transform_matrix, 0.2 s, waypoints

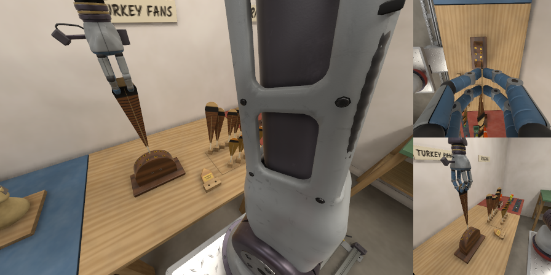R 749 154 438, 2 1 -100, 100 -1 2, 0, tips 18 -7 146, 18 7 146, -18 7 146, -18 -7 146. Base. Camera 276 147 590, 65 -38 -65, -51 -86 0
matrix: 0.007 1.000 0.025 0.749 1.000 -0.007 0.007 0.154 0.007 0.025 -1.000 0.438; gripper: 0.000; thumb: 0.018 -0.007 0.146; index: 0.018 0.007 0.146; middle: -0.018 0.007 0.146; ring: -0.018 -0.007 0.146
base: 0.000 0.000 0.000

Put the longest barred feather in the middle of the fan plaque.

matrix: 0.007 1.000 0.024 0.750 1.000 -0.007 0.006 0.154 0.007 0.024 -1.000 0.438; thumb: 0.018 -0.007 0.145
